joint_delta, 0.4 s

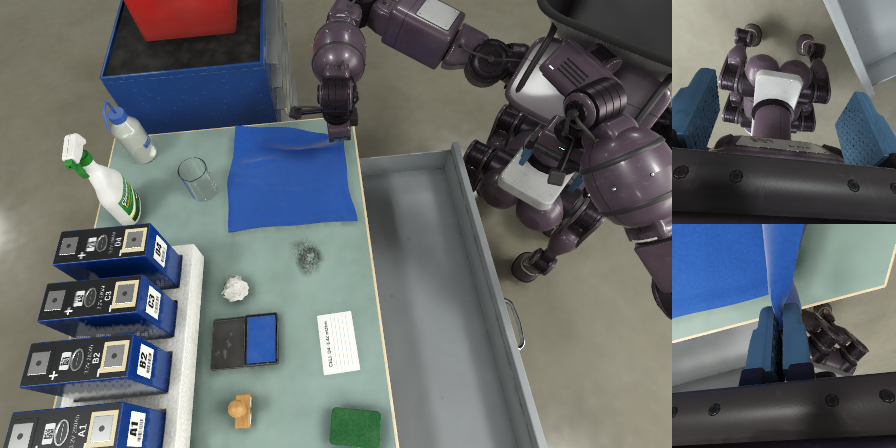R joints 99 108 -44 115 -77 103 -99, 636 -427 937, -15 -14 -98, -68 -71 21, 4. L joints 138 50 -44 124 119 -115 113, 528 42 1069, 0 0 -100, 0 -100 0, 94. Torso joints 31. Camera 1166 65 1763, -34 -35 -87, -65 76 -5

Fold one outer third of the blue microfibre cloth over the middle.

R619356384447437617571496 L503500501499502499501500 T499
